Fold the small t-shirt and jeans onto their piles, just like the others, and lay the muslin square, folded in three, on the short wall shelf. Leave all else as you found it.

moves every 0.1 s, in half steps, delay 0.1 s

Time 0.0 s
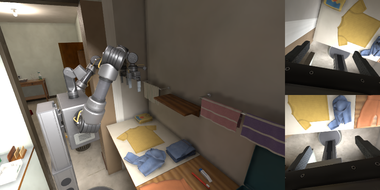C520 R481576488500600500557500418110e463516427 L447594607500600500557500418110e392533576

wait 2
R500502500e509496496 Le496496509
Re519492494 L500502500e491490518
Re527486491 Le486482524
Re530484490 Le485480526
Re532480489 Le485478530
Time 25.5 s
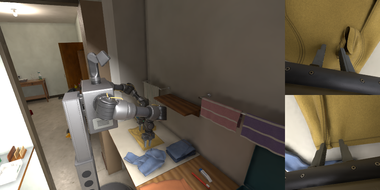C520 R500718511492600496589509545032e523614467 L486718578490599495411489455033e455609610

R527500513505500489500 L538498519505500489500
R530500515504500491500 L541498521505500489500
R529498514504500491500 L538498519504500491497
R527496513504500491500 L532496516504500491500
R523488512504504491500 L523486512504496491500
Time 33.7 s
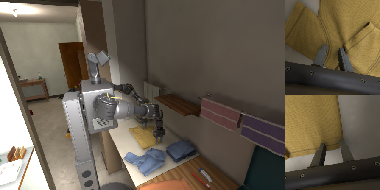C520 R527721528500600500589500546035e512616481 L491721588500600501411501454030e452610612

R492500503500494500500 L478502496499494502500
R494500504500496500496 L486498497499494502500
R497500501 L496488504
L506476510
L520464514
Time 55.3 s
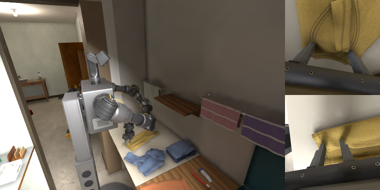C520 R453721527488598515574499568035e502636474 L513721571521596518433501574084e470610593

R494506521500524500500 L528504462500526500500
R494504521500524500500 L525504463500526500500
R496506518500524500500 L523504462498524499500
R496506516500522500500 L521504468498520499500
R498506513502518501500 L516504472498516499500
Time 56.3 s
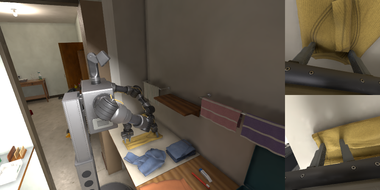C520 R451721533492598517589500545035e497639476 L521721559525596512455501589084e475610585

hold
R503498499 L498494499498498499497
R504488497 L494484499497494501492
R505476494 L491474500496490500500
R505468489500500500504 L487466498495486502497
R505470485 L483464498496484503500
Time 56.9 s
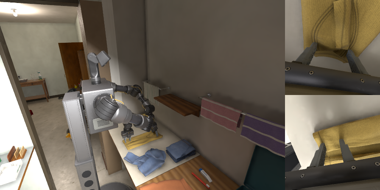C520 R452717532492598517589500545035e499638476 L519716559524597511450503587073e475608588

R505476485 L482468496496484503500
R507484486499500502497 L479476498494482504500
R508490484 L475480501492480503495
R507494481 L468484502491478504500
R506494479 L462484501491476504497
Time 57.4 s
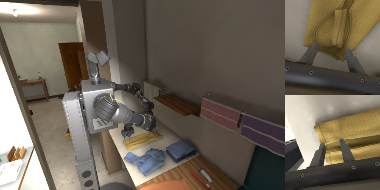C520 R454713528491598517589500545036e502637474 L514710558520598509437506577068e472605593

R507494477e517490493 L457484501491474504500
R509496473498500499500e521484495 L454484502489472504496
R511498474e521484493 L452486503488470505500
R511498474e521488490 L449486504488468505497
R511498474e520490487 L445486497487468504500
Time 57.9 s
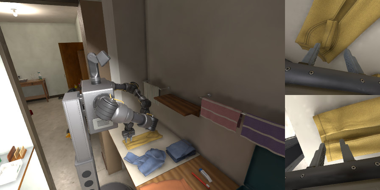C520 R456712522491598517589500545036e507634471 L502706559515599504420509559058e466604601

R511498474 L445486495487468504497
R508498475 L442488496486466506500
R506498474498500499500e515490492 L439488496487466507497
R507498477e513488496 L440492495488468505500
R507498481e512490495 L444492492489468504500
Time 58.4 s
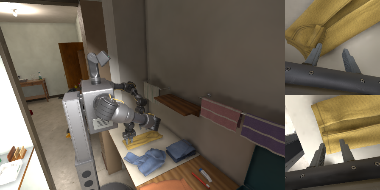C520 R458711516492598516589500545036e511632469 L488703558511599497406511533052e458605609

R505498485e509492496 L449496490489470504500
R502498487e508488502 L452496485489470504495
R500500491 L453502479491472504500
R501500494 L450504475491472504500
R501502494498500499500 L448508474494470504500
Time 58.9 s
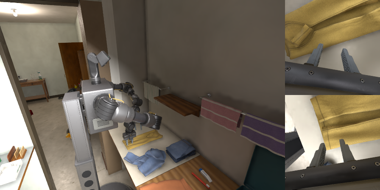C520 R459711514492598516589500545036e513630468 L476703554509599491401510507047e452608613

R501502494 L446510473494470504495
R500502496 L443514471494470504500
R500502496 L439518470493470505500
R498502495 L440520468495470506500
R498502495 L440520468495470506496
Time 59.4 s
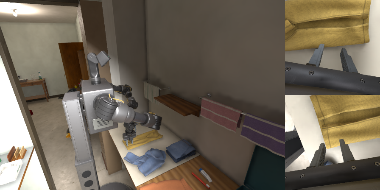C520 R459711512492599515589500545036e513630468 L461707546508599488403505478038e448616612

R501502494498500499500 L442520469496472504500
L445520472496474504500
R501502498 L452518476496478504500
L459516479496482504500e487524494
R499502497 L464514482496484503500
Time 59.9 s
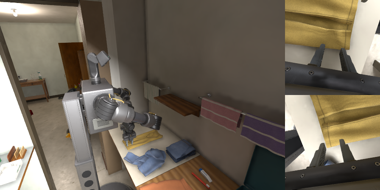C520 R459712512493599514589500545036e513631468 L449711540507599486408501461038e444624610

L474510485497488501503
L484506492
L493502496
L498500499500500500495
hold
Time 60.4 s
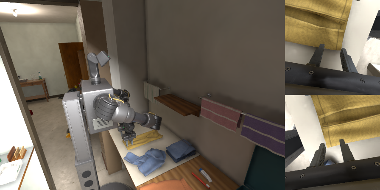C520 R459712511493599514589500545036e513631467 L446712538507599485410500456041e442627610

hold
hold
hold
R504512497 L499512497
R504524496 L499524493502498501500
R508532493498502499500 L498534490
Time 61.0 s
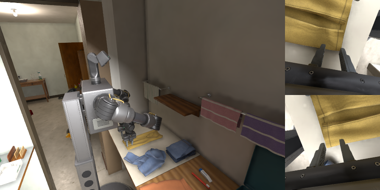C520 R459714511493599514589500545036e513632466 L445714538507599486411500455036e442629609

R504532496 L500532491
R504528497 L498528495
R502522501 L501522498
R502516501 L500516500
R500512500 L502510501
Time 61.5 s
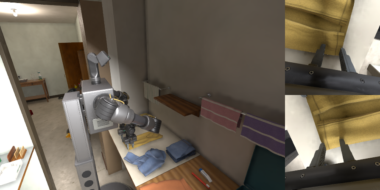C520 R460721511493599513590500545036e511635464 L446721536507599486411500455036e439633607

L500506500
hold
R500502500
R500502500500500500497 L500504500499500502497
hold
R502502501 L502504501
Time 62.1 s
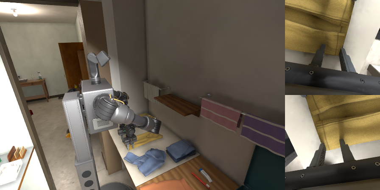C520 R460721510493599514590500545033e511636464 L446721536507599486411500455033e439633608

hold
R502502501500500500496 L501504503500500500496
R504502502
R505502503500500500493 L504504502502498501492
R507502504 L505504503
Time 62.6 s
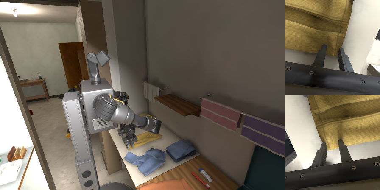C520 R461721511493599514589500545023e511636463 L446721536507599486411500455022e439633608

R508502502500500500493 L507504504500500500494
R508502502 L507504504
R507502504500500500494 L506504505500500500493
R507502504 L508504506
R507502504500500500496 L509504504500500500497
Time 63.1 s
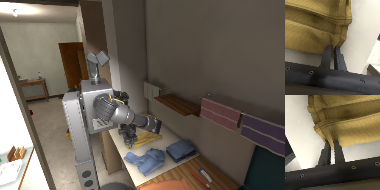C520 R462721511493599514589500545010e512635463 L447721537506599486411499455010e439632608

R507502504 L509504504
R507502504 L507506504
R507502504 L506506505
L506506505
R504502500
